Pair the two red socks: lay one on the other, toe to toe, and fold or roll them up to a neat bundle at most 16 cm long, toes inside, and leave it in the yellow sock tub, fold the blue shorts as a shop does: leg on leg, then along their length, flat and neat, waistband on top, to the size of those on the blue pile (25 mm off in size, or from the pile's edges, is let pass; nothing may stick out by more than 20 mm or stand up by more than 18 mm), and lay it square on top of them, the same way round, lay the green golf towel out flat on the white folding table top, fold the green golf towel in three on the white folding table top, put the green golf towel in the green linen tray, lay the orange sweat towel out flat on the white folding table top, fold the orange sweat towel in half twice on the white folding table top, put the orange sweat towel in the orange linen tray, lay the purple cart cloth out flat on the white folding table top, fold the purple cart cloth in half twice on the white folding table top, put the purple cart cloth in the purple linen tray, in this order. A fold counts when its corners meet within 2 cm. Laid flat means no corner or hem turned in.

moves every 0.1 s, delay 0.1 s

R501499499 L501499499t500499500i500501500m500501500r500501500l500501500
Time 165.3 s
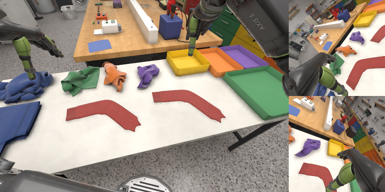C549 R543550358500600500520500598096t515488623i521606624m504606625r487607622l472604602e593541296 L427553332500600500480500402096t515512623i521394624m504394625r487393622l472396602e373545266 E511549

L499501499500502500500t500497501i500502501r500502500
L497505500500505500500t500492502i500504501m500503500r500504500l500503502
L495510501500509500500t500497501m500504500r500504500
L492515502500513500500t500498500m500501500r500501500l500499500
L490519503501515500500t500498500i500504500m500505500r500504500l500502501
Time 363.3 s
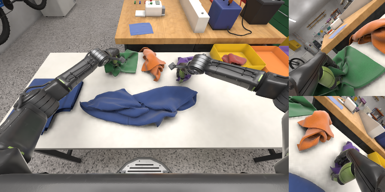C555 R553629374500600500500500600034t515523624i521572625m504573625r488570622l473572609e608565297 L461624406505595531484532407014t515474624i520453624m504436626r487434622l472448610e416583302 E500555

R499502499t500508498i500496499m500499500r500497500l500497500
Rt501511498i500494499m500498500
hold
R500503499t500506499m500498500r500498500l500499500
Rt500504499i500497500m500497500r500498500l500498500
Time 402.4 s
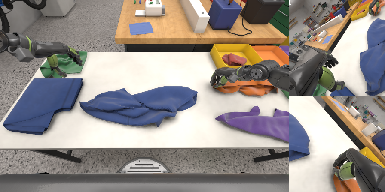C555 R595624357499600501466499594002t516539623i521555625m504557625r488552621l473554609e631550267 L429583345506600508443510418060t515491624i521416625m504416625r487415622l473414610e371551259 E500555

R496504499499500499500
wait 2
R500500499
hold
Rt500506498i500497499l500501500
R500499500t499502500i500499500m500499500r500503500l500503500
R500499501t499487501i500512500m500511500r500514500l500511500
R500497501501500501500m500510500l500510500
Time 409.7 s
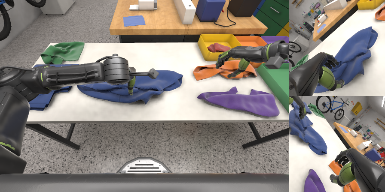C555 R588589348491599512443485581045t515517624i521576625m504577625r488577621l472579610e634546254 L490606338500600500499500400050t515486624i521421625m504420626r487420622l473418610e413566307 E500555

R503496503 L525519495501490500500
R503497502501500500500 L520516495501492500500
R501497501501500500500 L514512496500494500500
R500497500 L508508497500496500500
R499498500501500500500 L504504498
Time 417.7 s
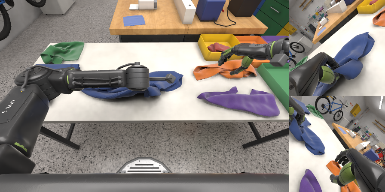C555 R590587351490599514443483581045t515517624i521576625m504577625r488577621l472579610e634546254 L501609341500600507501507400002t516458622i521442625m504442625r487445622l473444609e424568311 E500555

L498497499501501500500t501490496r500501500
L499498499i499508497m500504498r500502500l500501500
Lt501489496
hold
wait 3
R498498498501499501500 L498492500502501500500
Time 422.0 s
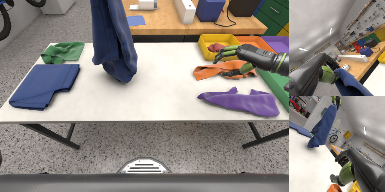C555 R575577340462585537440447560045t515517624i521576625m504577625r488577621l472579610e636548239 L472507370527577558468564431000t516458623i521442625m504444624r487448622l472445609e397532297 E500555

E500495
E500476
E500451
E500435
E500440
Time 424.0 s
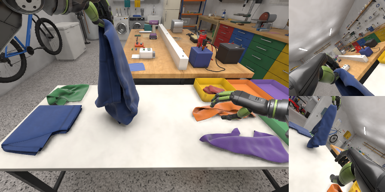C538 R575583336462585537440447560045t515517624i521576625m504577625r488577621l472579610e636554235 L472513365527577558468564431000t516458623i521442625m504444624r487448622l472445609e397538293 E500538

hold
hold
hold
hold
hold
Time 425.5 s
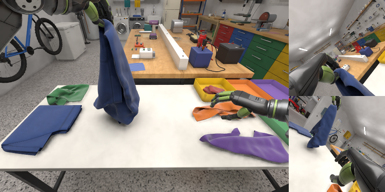C538 R575583336462585537440447560045t515517624i521576625m504577625r488577621l472579610e636554235 L472513365527577558468564431000t516458623i521442625m504444624r487448622l472445609e397538293 E500538

hold
hold
hold
hold
hold
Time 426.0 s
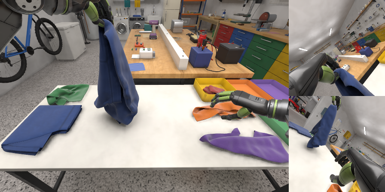C538 R575583336462585537440447560045t515517624i521576625m504577625r488577621l472579610e636554235 L472513365527577558468564431000t516458623i521442625m504444624r487448622l472445609e397538293 E500538

hold
hold
hold
hold
hold
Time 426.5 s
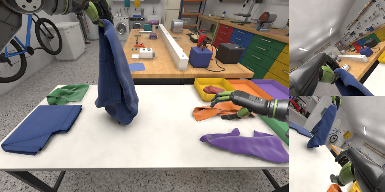C538 R575583336462585537440447560045t515517624i521576625m504577625r488577621l472579610e636554235 L472513365527577558468564431000t516458623i521442625m504444624r487448622l472445609e397538293 E500538

hold
hold
hold
hold
hold
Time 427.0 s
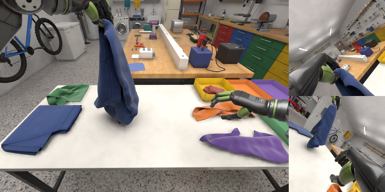C538 R575583336462585537440447560045t515517624i521576625m504577625r488577621l472579610e636554235 L472513365527577558468564431000t516458623i521442625m504444624r487448622l472445609e397538293 E500538

hold
hold
hold
hold
hold
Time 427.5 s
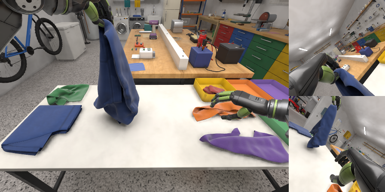C538 R575583336462585537440447560045t515517624i521576625m504577625r488577621l472579610e636554235 L472513365527577558468564431000t516458623i521442625m504444624r487448622l472445609e397538293 E500538

hold
hold
hold
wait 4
R497499500498501501500 L500497499
R493499502496503501500t500499500i500501500r500501500 L501495501500499500500
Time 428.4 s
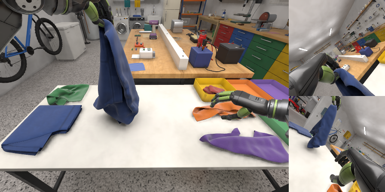C538 R575583336462585537440447560045t515517624i521576625m504577625r488577621l472579610e636554235 L472513365527577558468564431000t516458623i521442625m504444624r487448622l472445609e397538293 E500538

R490498503495506502500 L502494502501498500500
R487498504494507503500m500501500l500501500 L503493503501497499500
R485498504492508503500t500499500 L503492503501496499500
R485497505491509504500t500499500i500501500r500501500 L503491504502496500500
R485497505492510505500 L504491504502497500500
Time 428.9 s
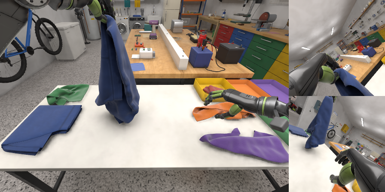C538 R569583338462587531451453573046t515516624i521577625m504578625r488578621l472580610e636553240 L474510368524576561472565430000t516458623i521442625m504444624r487448622l472445609e400536294 E500538

R485497505492510506500t500499500i500501500m500501500r500501500l500501500 L504491503501497499500
R485498504492510506500 L504491503501496499500
R484498504493510506500t500499500i500501500r500501500 L504491503502496500500
R485498505494510507500t500499500 L503492504502497500500
R485498505493510508500t500499500i500501500m500501500r500501500l501501500 L503492504501497500500
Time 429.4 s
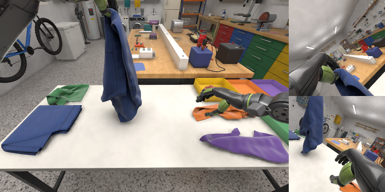C538 R561582341458587525471460587049t515515624i521578625m504579625r488579621l472581610e635553247 L477506371521574564477567430000t516458623i521442625m504444624r487448622l472445609e404533297 E500538

R486498504493511508500t500499500 L503492504501496499500
R486498504494511508500t500499500i500501500r500501500l500501500 L504491503502496499500
R485499504495511509500t500499500 L503491503502497500500
R485499504495511509500t500499500i500501500m500501500r500501500l500501500 L503491503501497500500
R485499504495511509500t500499500 L503492504501496499500
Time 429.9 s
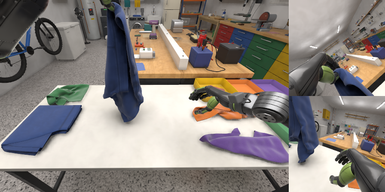C538 R552582345448582525497469595051t515514624i521580625m504580625r488580621l472582610e633553256 L479502374517573567482569430000t516458623i521442625m504444624r487448622l472445609e410529299 E500538

R485499504496511510500t500499500i500501500r500501500 L504492504502496499500
R485499504497512510500t500499500 L504492504502496500500
R485499503497512510500t500499500i500501500m500501500r500501500l500501500 L503491503501497500500
R485498503497511510500t500499500 L503491503501497500500
R485498504498512510500t500499500i500501500m500501500r500501500e492503519 L503491503502496500500
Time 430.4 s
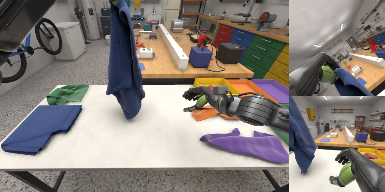C538 R545582347441574531521477595053t515513624i521581625m504581625r487581621l473584610e631555262 L481498377513571569487570430000t516458623i521442625m504444624r487448622l472445609e414527300 E500538

R485499503499512510500t500499500 L504492503502496500500e510492500
R484499503499512511500t500499500i500502500m500501500r500501500l500501500 L503492504501497500500
R484499503500512511500 L503490503501497499500
R484500503500513511500t500499500m500501500r500501500 L503492504501496499500
R484500503501513511500 L504492504502496500500
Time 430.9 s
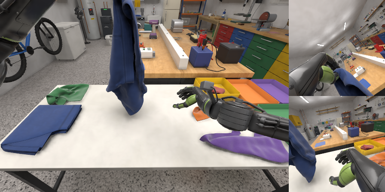C538 R537581350435562544546485588056t515512624i521583625m504582625r487582621l472585610e626558273 L483494380509570571492571430000t516458623i521442625m504444624r487448622l472445609e420522301 E500538

R484500503502513510500t500498500m500501500r500501500l500501500 L504491503502496500500
R484500503502513510500 L504491503502497500500
R484499503503513510500i500501500m500501500r500501500 L503491503502497500500
R484499503504513510500r500501500 L503491504501496500500
R484500502504513510500m500501500r500501500 L503491504501496500500
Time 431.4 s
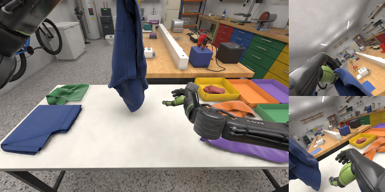C538 R529580353438547562568493573058t515510624i521583625m504583625r487584621l472586610e616566285 L486490383504568573496573432000t516458623i521442625m504444624r487448622l472445609e426519302 E500538

R486500502504512509500e472524518 L504493503501497500500
R488499501503510507500e474527513 L503494502501498500500
R491499501502507505500e480522508 L502495501501498500500
R494499500502505503500e486515504 L501496500
R497499499e492508502
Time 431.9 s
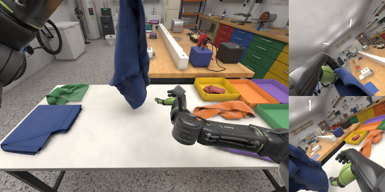C538 R523580355445535576581500559059t515510624i521584625m503584625r487584621l472586610e602578294 L488488385500568574500574432000t516458623i521442625m504444624r487448622l472445609e432517302 E500538

L500497498501500500500
L499498498
hold
hold
hold
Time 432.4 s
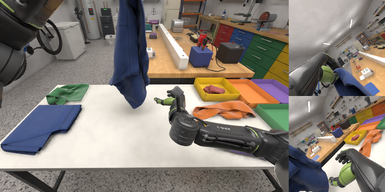C538 R523580355446535576581500558059t515510624i521584625m503584625r487584621l472586610e600580294 L488487385500567574500574433000t516458623i521442625m504444624r487448622l472445609e432517302 E500538

L500499497
hold
hold
hold
hold
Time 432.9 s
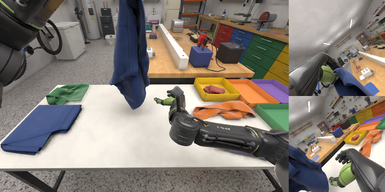C538 R523580355446535576581500558059t515510624i521584625m503584625r487584621l472586610e601580294 L488487385500567574500574433000t516458623i521442625m504444624r487448622l472445609e432517302 E500538

hold
hold
hold
hold
hold
hold
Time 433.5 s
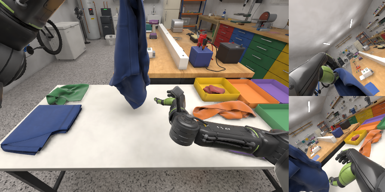C538 R523580355446535576581500558059t515510624i521584625m503584625r487584621l472586610e601580294 L488487385500567574500574433000t516458623i521442625m504444624r487448622l472445609e432517302 E500538

hold
hold
hold
hold
hold
hold
